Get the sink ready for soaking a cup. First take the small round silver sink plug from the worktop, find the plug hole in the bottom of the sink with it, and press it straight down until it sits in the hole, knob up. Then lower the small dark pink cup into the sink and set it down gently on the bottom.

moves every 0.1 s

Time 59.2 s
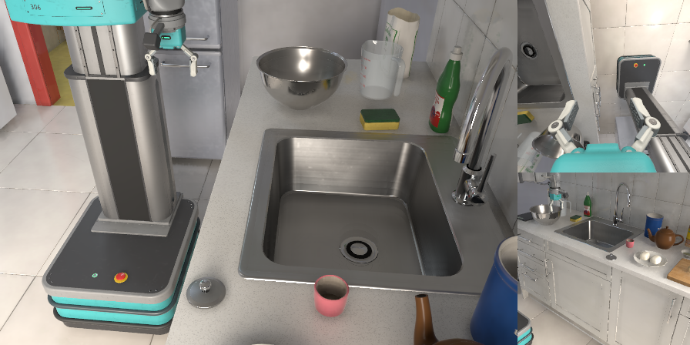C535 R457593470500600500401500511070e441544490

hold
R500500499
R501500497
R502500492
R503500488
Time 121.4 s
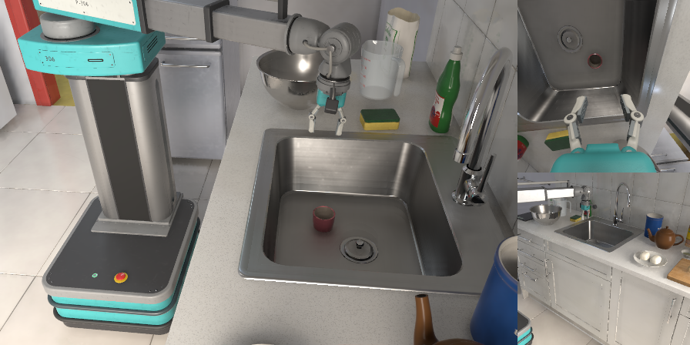C535 R536627474492600499401492511047e519579487

R460500505
R458500505500500500512
R456500505
R455500504500500500513
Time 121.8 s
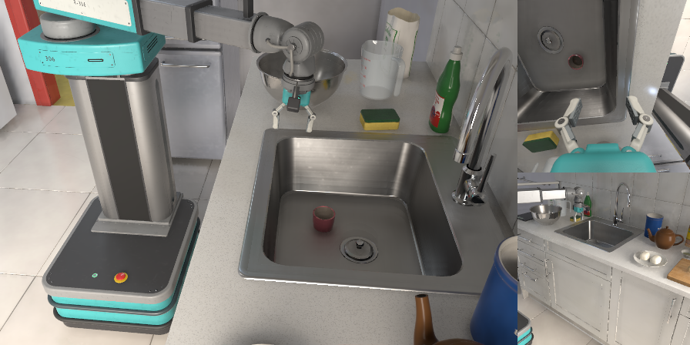C535 R516627476493600499401493511062e501579490

R459500504
R463500503
R469500502500500501500
R475500503
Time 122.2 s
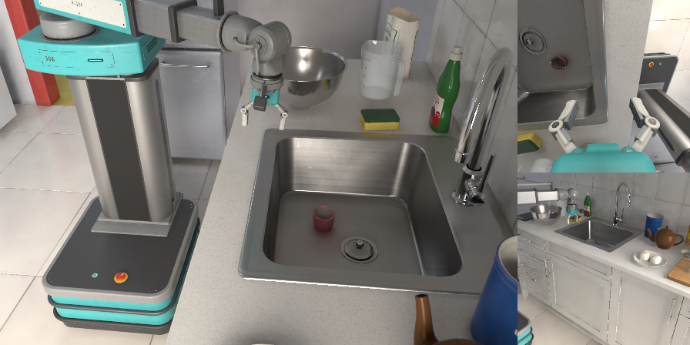C535 R501627478492600499401493511069e486579492

R483500502
R489500501
R495500500
hold
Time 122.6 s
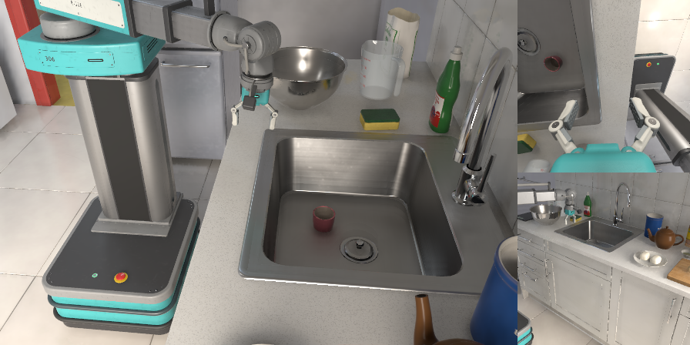C535 R497627478492600499401492511069e481579493

hold
hold
hold
hold
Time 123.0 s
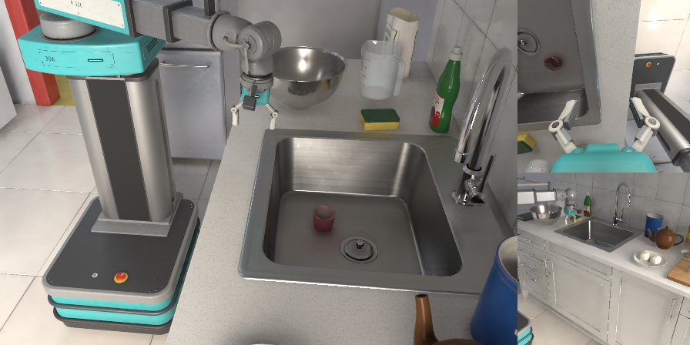C535 R497627478492600499401492511069e481579493

hold
hold
hold
hold
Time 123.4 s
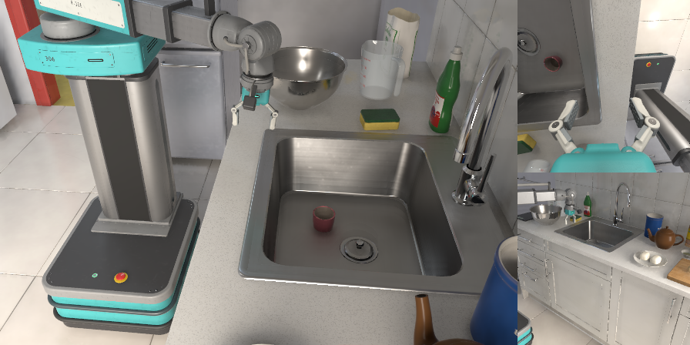C535 R497627478492600499401492511069e481579493

done
